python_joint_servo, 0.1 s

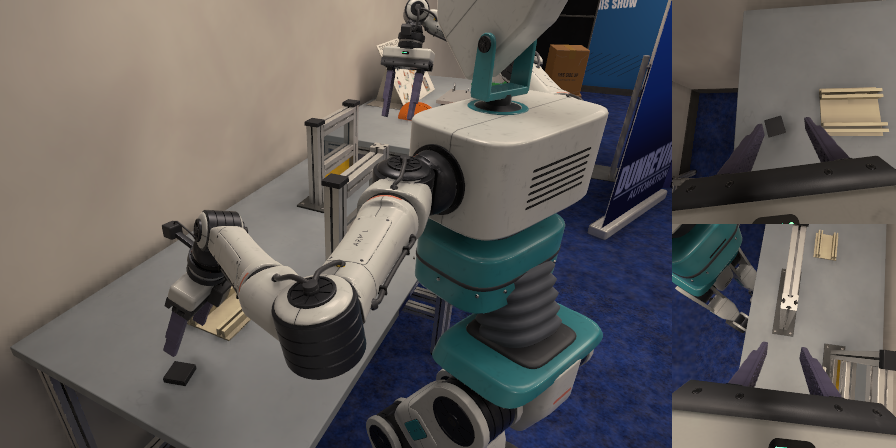R joints 105 36 -77 75 -62 107 -66, 480 -158 322, -15 32 -93, 90 43 0, 60. L joints 93 125 -102 132 -115 66 45, 276 544 89, 34 23 -91, 54 -84 -1, 75. Torso joints 305. Base. Camera -417 710 682, 70 -52 -49, -60 -80 -1
right.servo_j([1.827, 0.632, -1.344, 1.308, -1.089, 1.861, -1.159])
right.gripper.move(0.060)
left.servo_j([1.619, 2.178, -1.773, 2.305, -2.001, 1.158, 0.784])
left.gripper.move(0.075)
torso.move(0.305)
base.move(0.000, 0.000, 0.000)

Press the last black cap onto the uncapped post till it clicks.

right.servo_j([1.824, 0.634, -1.344, 1.311, -1.090, 1.859, -1.159])
left.servo_j([1.628, 2.150, -1.905, 2.255, -2.138, 1.092, 0.936])
left.gripper.move(0.071)
torso.move(0.306)
